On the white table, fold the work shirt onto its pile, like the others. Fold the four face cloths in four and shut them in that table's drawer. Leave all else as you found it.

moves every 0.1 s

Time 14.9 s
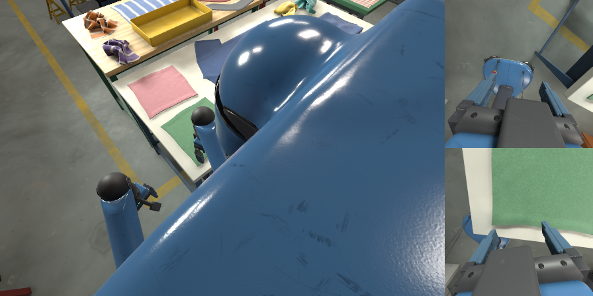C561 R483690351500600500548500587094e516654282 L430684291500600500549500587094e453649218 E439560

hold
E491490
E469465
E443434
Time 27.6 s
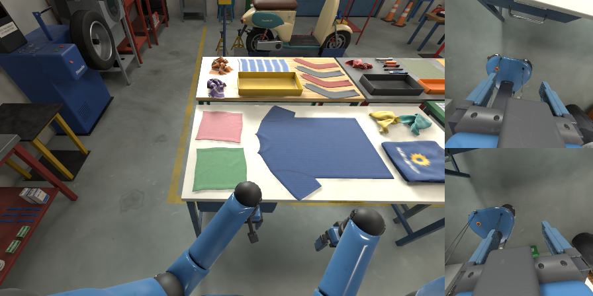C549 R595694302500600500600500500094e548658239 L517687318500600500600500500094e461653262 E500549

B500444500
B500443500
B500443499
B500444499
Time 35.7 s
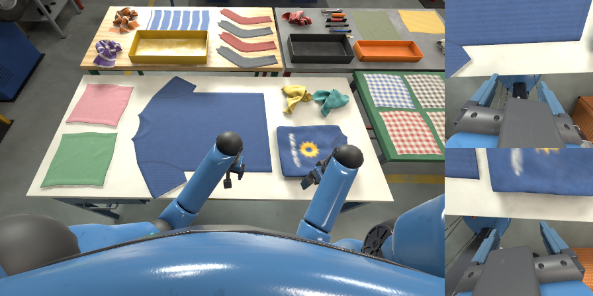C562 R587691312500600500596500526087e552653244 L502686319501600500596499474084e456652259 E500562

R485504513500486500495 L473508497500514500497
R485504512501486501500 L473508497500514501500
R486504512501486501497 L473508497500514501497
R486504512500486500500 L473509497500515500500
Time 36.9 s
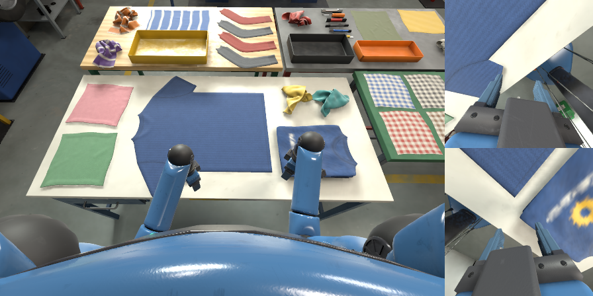C562 R568698327500600500562500578068e554653250 L467699316501600500561499421067e443653240 E500562

R486508512500486500497 L472512499500514500500
R485509511500486500500 L472512499500514500500
R486509511501486500500 L472511500500515501495
R486509511501486500500 L472512500501515501500
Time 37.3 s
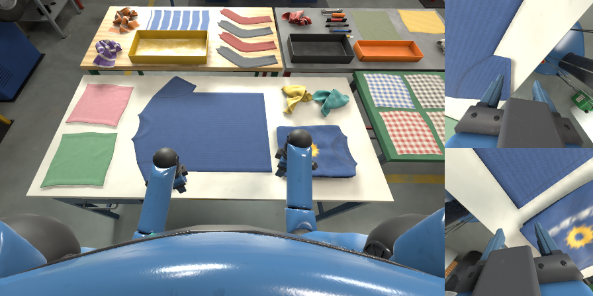C562 R561702332500600500543500590065e553653254 L455704315501600499542499409062e444653237 E500562

R486510510500486501495 L472512500501514500497
R486512510500486501500 L472512500500514500500
R485514511500485500497 L472513500500515501500
R485517510500485500500 L472514501500515501500
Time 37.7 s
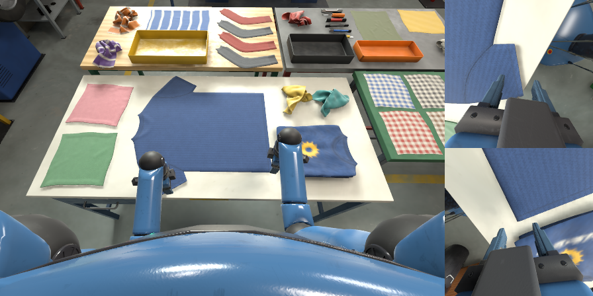C562 R554708338500600500519500598057e553652258 L440711315501600500517500401059e445653236 E500562

R486520509501486500500 L472515501500514501496
R489517507501489500500 L477512500501511501500
R493512505500493500500 L484508500501508500500
R496506503500496500500 L492504499500504500500
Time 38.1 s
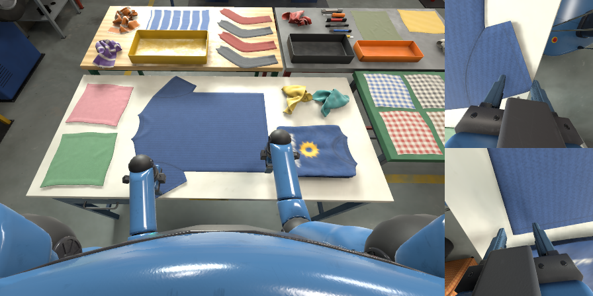C562 R549716341500600500502500600057e552652261 L430716315501600500500500400055e447653237 E500562

R499501501500499500503
hold
L500500500
R500500499500500500497
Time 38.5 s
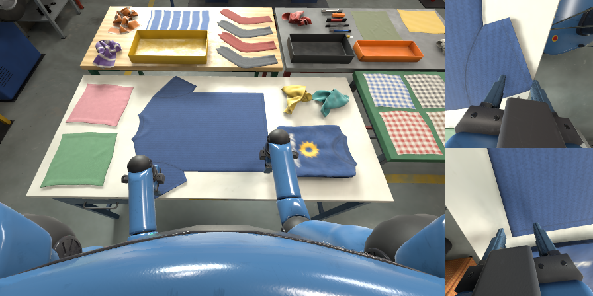C562 R549716341500600500501500600060e552652262 L430716315500600500499500400055e446653237 E500562

hold
hold
hold
R500502501 L499502500
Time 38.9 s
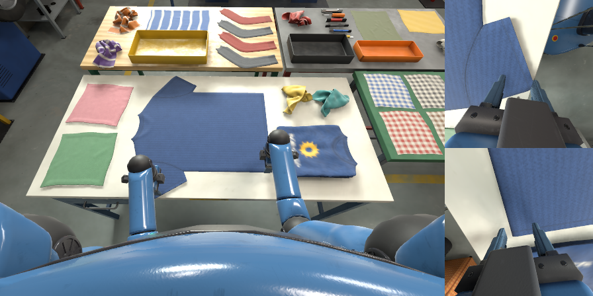C562 R549716341500600500501500600056e552652262 L430716316500600500499500400055e446653237 E500562

R501505501 L499505500
R501507501 L498507500
R501509501 L496508501
R501508501 L497508501
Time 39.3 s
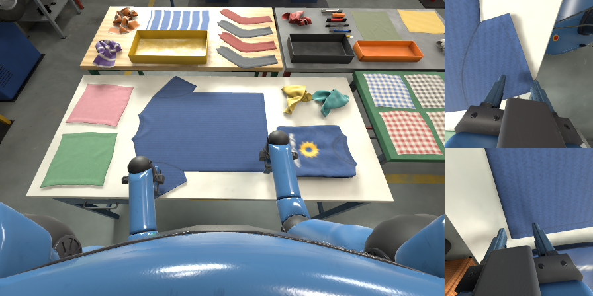C562 R549720342500600500501500600056e552652263 L428720316500600500499500400055e446653238 E500562

R501506501 L498506501
hold
hold
R500500500
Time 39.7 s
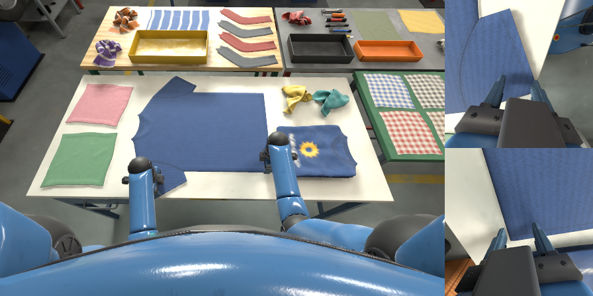C562 R549721342500600500501500600056e552651263 L428721316500600500499500400055e446653239 E500562

hold
hold
L500501500
R500500500
R500501500 L500501500
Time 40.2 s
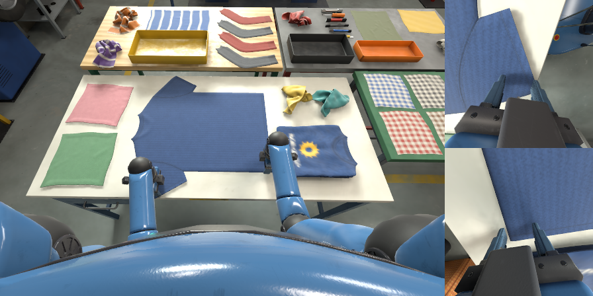C562 R549721342500600500501500600056e552651263 L428721316500600500499500400055e446653239 E500562

L500501500
L500501500
R500500500 L500501499
R500501500 L500501499
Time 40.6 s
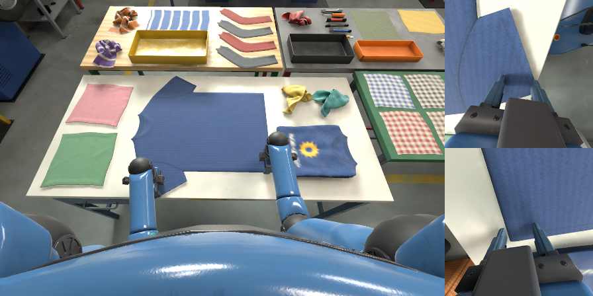C562 R549722342500600500501500600056e552651263 L428722316500600500499500400055e446653239 E500562

L500501500
L500501500
R500500500
L500501500
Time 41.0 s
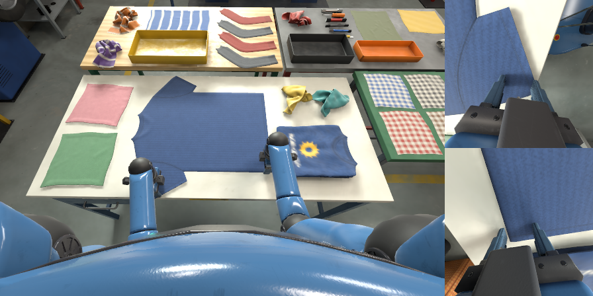C562 R549722342500600500501500600056e552651263 L428723316500600500499500400055e446653239 E500562

R500501500 L500501500
hold
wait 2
R500500499
L500501500
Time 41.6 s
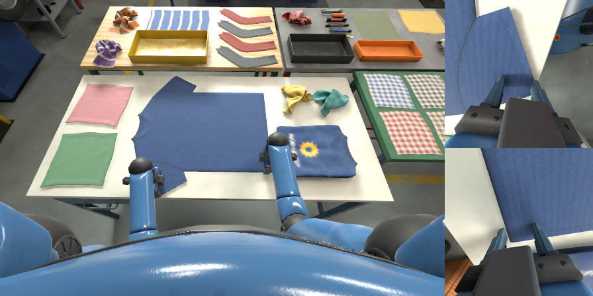C562 R549722342500600500501500600056e552651263 L428723316500600500499500400055e446653239 E500562

R500501500 L500502500
L500502500
R500501500
hold
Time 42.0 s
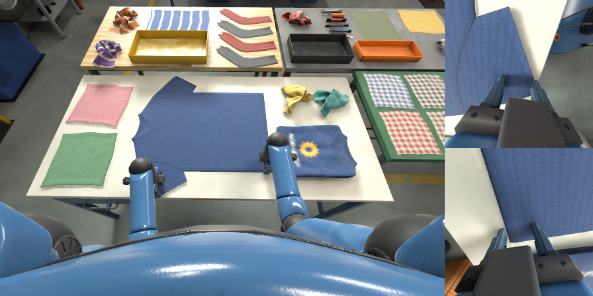C562 R549723342500600500501500600056e552651263 L428723316500600500499500400055e446653239 E500562

R500501500 L500502500
R500501500
R500501500
hold
R500501500
R500502500
hold
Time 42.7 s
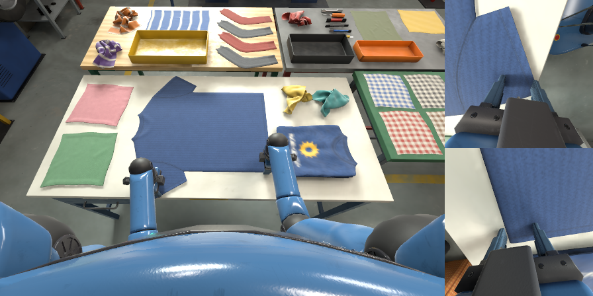C562 R549723342500600500501500600056e552651264 L428723316500600500499500400055e446653239 E500562

hold
hold
L500503500
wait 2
R500502500500500500493 L500502500500500500493
hold
L500503500
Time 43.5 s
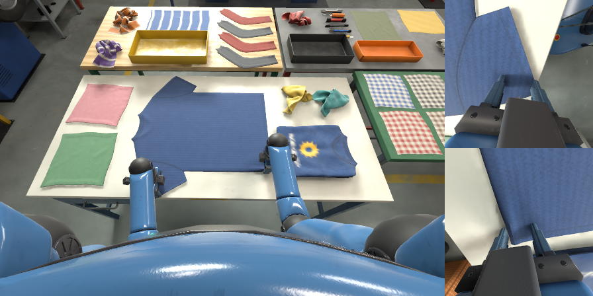C562 R549723343500600501501499600049e552652263 L428723316500600500499500400053e446653239 E500562

L500503500500500500504
hold
hold
R500502499499500500493 L500503500500500500493
hold
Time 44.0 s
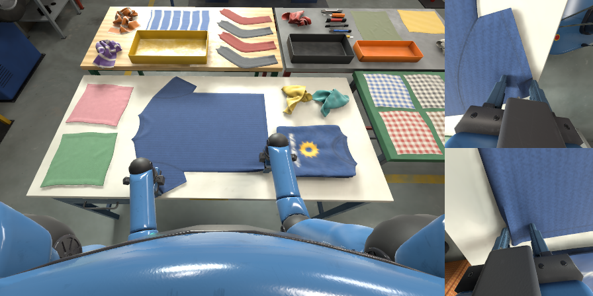C562 R549723343500600501501499600043e552651263 L428723316500600500499500400049e446653239 E500562

hold
hold
hold
hold
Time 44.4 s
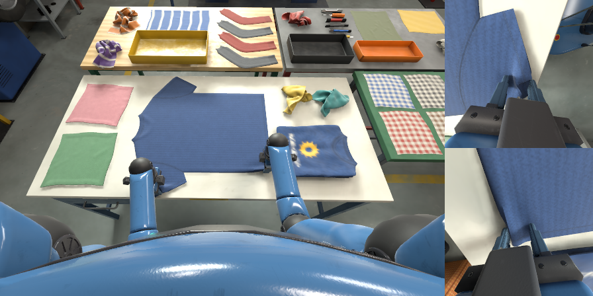C562 R549723343500600501501499600043e552651263 L428723316500600500499500400042e446653240 E500562

R499503499499500500494 L500503499500500500494
hold
R500502499
L500503500
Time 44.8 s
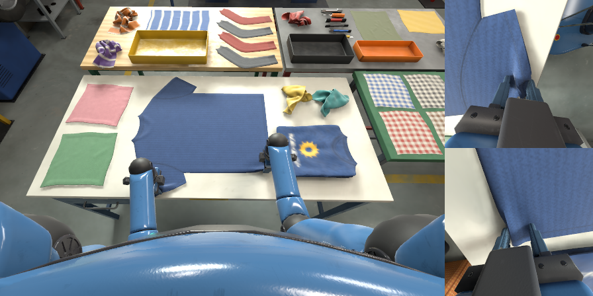C562 R549723343500600501501499600042e552651263 L428723316500600500499500400037e446653239 E500562

hold
hold
R500503499499500500493 L500503500500500500493
hold
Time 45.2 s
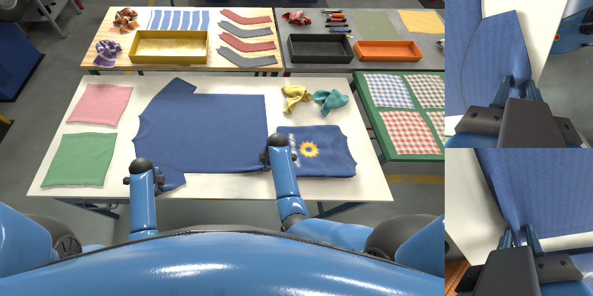C562 R549723343500600501501499600030e552651264 L428723316500600500499500400037e446653240 E500562

R500502499
L500503500500500500504
hold
hold
R499503499500500500494 L500503499500500500494
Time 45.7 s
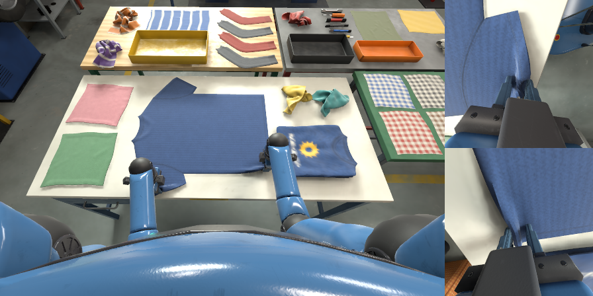C562 R549723343500600500501500600030e552651264 L428723316500600500499500400030e446653240 E500562

hold
R500502499 L500503500500500500493
hold
hold
hold
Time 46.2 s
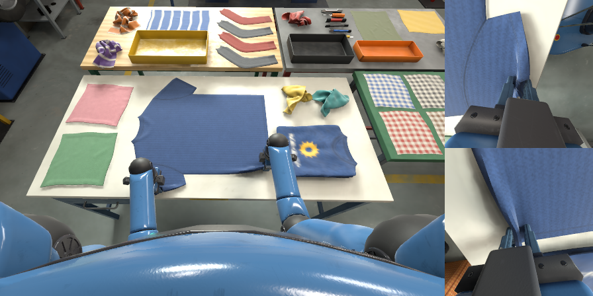C562 R549723343500600501501499600024e552652263 L428723316500600500499500400024e446653239 E500562

R500503500499500500494 L500503500500500500494
R500502500
hold
hold
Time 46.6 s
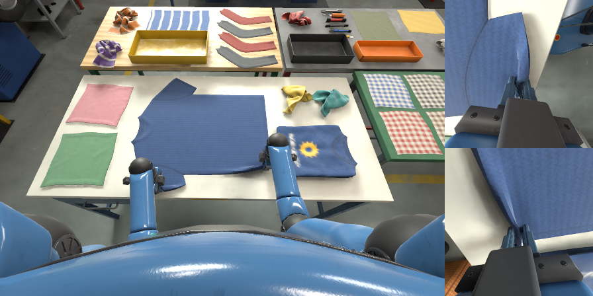C562 R549723343500600501501499600019e552651264 L428723316500600500499500400018e446653239 E500562

R500503499499500500493 L500503499500500500492
hold
R500502499
hold
R500502499500500500496 L500503500500500500496
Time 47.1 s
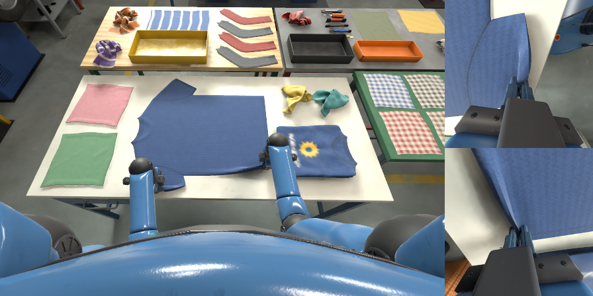C562 R549723343500600500501500600012e552651264 L428723316500600500499500400011e446653239 E500562

hold
hold
hold
R499503500499500500495
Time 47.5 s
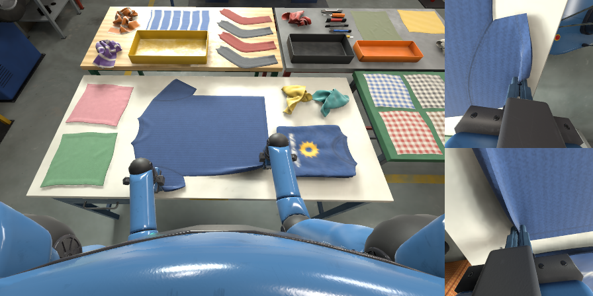C562 R549723343500600501501499600005e552652263 L428723316500600500499500400006e446653239 E500562

hold
hold
R500502499
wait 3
R500503500
hold
L500504500
hold
hold
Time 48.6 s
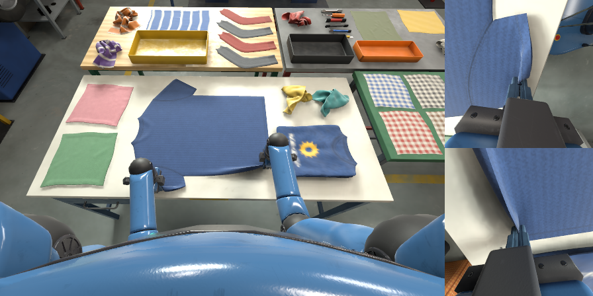C562 R549723343500600500501500600004e552651264 L428723316500600501499501400006e446653239 E500562

R499502499 L500503500
hold
R500502500
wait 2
R500503500
hold
R500502500 L500504500
hold
L500503500
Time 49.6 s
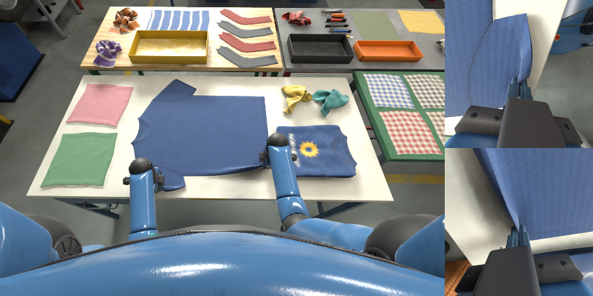C562 R549723343500600500501500600004e552651264 L428723316500600500499500400006e446653239 E500562

hold
hold
hold
hold
hold
hold
hold
hold
R500503500
hold
R500502500
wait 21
R500499496 L500499495
R499496491 L500495490499500500500
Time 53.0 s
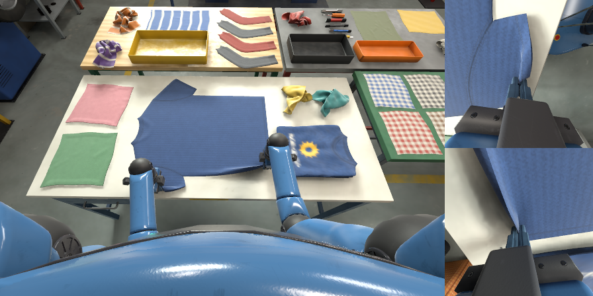C562 R549723342500600500501500600004e552652263 L428723316500600500499500400006e446653238 E500562

R499495485 L500494484499500501495
R500495481 L499494479498500501500
R500497478 L499496477497500501500
R500498477 L499498477496500502500
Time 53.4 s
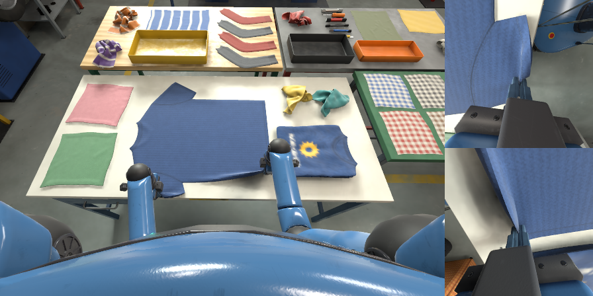C562 R549721334500600500501500600004e552653254 L428720307499600497499497400004e448652232 E500562

R499499477 L499499476496500503500
R499500477 L499499477496500502500
R500500476 L500500475496500502500
R500499475 L500499475496500502500
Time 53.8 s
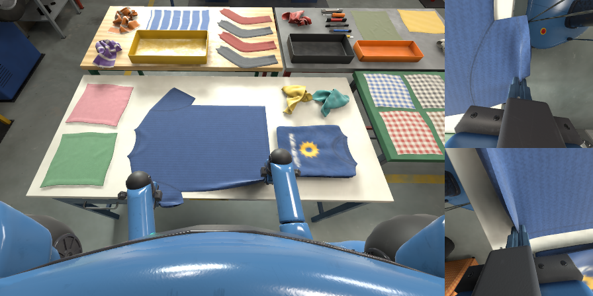C562 R549721324500600500501500600004e553653243 L427720298496600492499492400003e450651224 E500562

R500499474 L500499474496500502500
R500500473 L499499474496500502500
R499500472 L500500473496500502500
R499500473 L500500474496500502500
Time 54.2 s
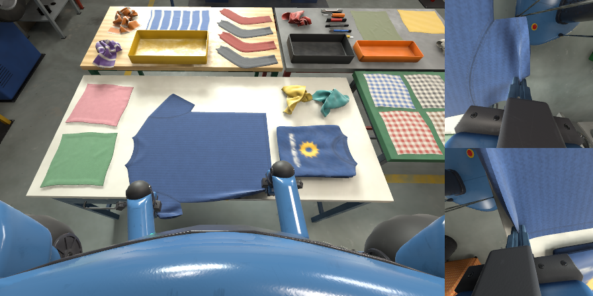C562 R549721311500600500501500600004e553652232 L427720285493599486500486401003e452648217 E500562

R500501477 L500500479497500502500
R500501483 L500500485497500501500
R500500492 L500500492
hold
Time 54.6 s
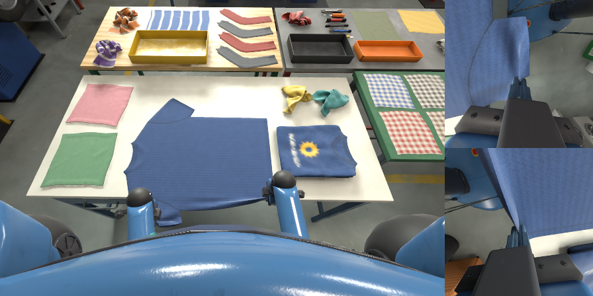C562 R549721304500600500501500600004e554651225 L427720278491598482500482402003e454647213 E500562

hold
hold
hold
hold
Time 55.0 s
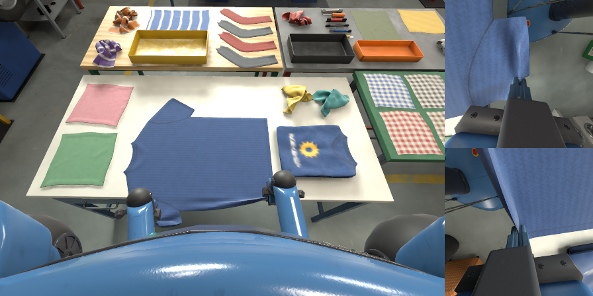C562 R549721303500600500501500600004e554651224 L428720278491598482500482402003e454647212 E500562

hold
hold
R500497500 L500492501501500500500
R500495501 L500484503503501500500
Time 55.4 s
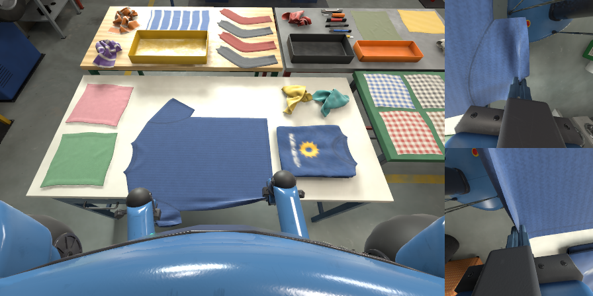C562 R549720304500600500501500600004e554651224 L428718278491598483500482402003e454647212 E500562

R500492502 L500477506504501499500
R500490503 L500472509505500499500
R500491504 L500471511505500499500
R500492505499500500500 L500473514505500498500
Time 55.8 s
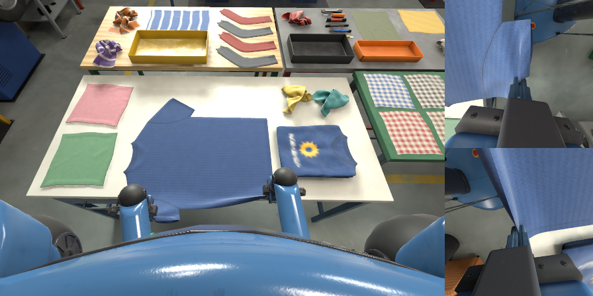C562 R549717305500600500501500600004e554651225 L427707282492599490499490401003e455646211 E500562

R500492506498500500500 L500475519505500498500
R500492507497500500500 L501477523506500498500
R500493509496500500500 L501479526506500498500
R500494510496500500500 L500482529506500498500
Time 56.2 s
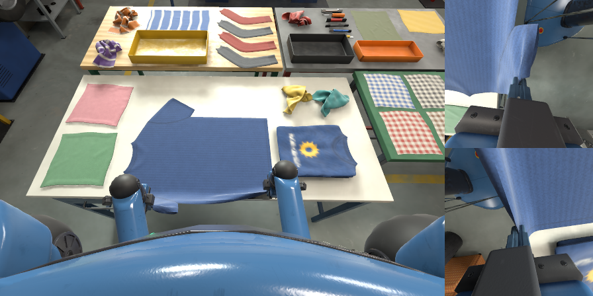C562 R549713308500600496501504600004e553652231 L428696291495600499499499400003e454648216 E500562

R500495510496499500500 L500486530504500498500
R501496510496499500500 L500488530503500499500
R501497510496500500500 L501490530502501499500
R500497511495501500500 L501492531502500498500
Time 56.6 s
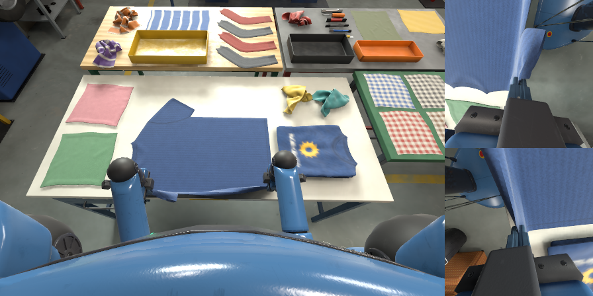C562 R549711313500599490500510599004e553653239 L428691305497600504498504400003e449651228 E500562

R500498511495500500500 L500494532502500498500
R500499511495500500500 L500496532
R500499510495500500500 L501498532499500499500
R500499510495500500500 L501500531498500499500
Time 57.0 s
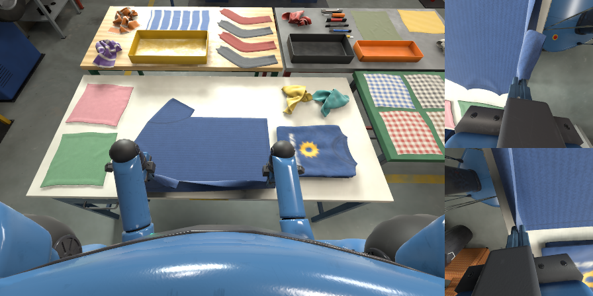C562 R549711317500598482501518598004e553653248 L428689319499600504499504400003e445653242 E500562

R500501511495500500500 L501502530498500499500
R501502511494500500500 L500505530497500500500
R501502510494500500500 L500507531497500500500
R500502509494500500500 L501508530497500500500
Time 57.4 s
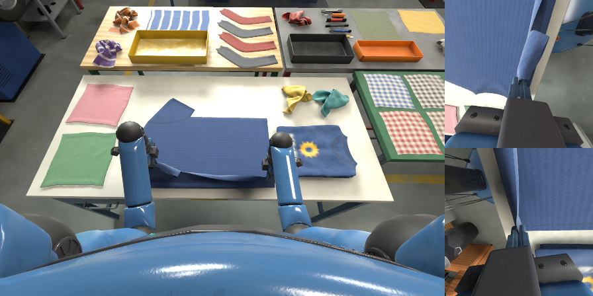C562 R549711322500596474501526596004e552652258 L428691333500600499499499400003e442652257 E500562

R500502509494500500500 L501509528496500500500
R500503510493500500500 L500510527495500500500
R500504510493500500500 L500513527495500500500
R500505509493500500500 L500517526494500501500
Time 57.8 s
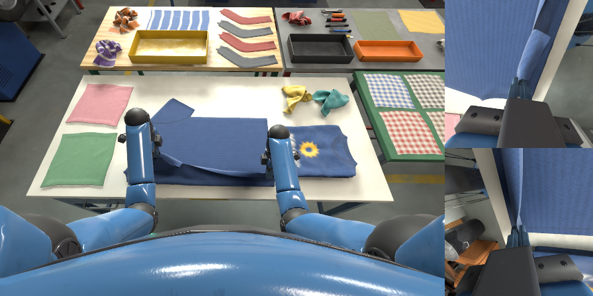C562 R549713326500594465501535594004e552650269 L428695344500600493499493400003e441649272 E500562

R500506508493500500500 L500519524494500501500
R500506507493500500500 L501520521495500500500
R500506506494500500500 L501522517495500500500
R500507505494500500500 L500524514496500500500
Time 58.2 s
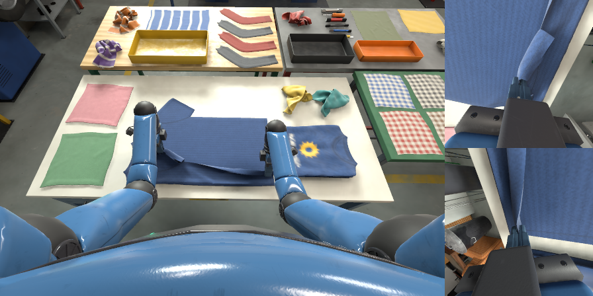C562 R549716330500589454501546589004e552647279 L428706355500598482499482402003e439643286 E500562

R500508504494500500500 L500526512497500500500
R500508503495500500500 L500528510497500500500
R501507502496500500500 L500524507498500500500
R501506501497500500500 L500517503499500500500
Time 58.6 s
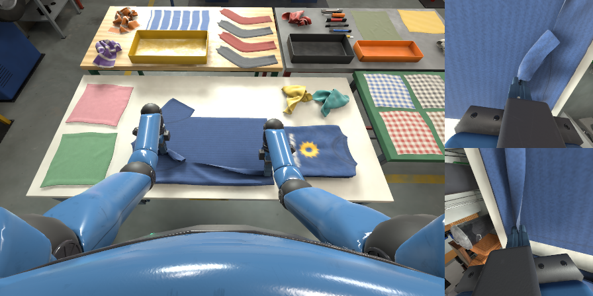C562 R549720331500585447501553585004e552643287 L428718359500597477499477403003e438636297 E500562

L500508500499500500500
L500502500
hold
hold
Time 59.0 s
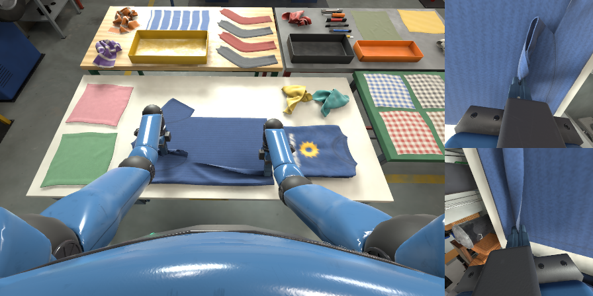C562 R549720331500584446501554584004e551642289 L429720360500597476499476403003e438634300 E500562

hold
hold
hold
hold
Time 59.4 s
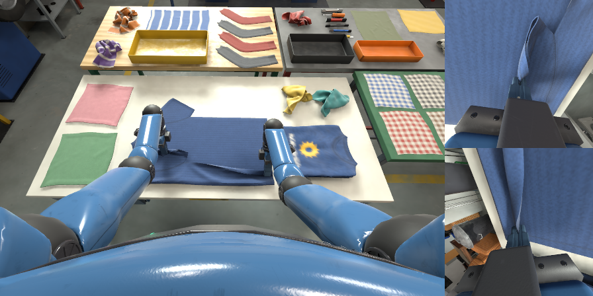C562 R549720331500584446501554584004e552642288 L429720360500597476499476403003e438634300 E500562

hold
R500499500503500500515 L500499500502500500514
R500499501506500500517 L500499501503500500518
R500498501509500500500 L499500501505500500500
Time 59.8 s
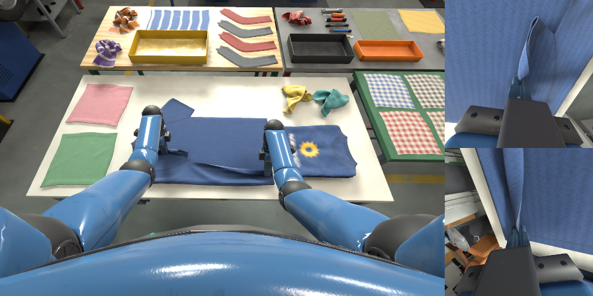C562 R549720331500586450501550586004e552644285 L429720360500598478499478402003e438636298 E500562

R500498503512500500525 L499500502507500500526
R499499503513500500500 L500500503507500500500
R500500504513500500506 L500500505506500500518
R500501507513500500500 L500501508506500500500
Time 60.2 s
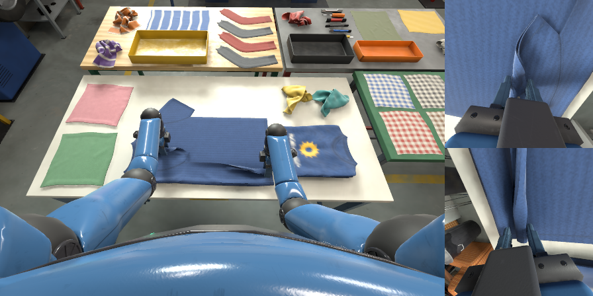C562 R549720333500594467501533594035e552649274 L428720362500599488499488401034e439640293 E500562

R500502510514500500505 L500501511507500500505
R500502512514500500500 L501501512507500500500
R500501512513500500503 L501500513506500500500
R500500513510500500500 L500499513505500500500
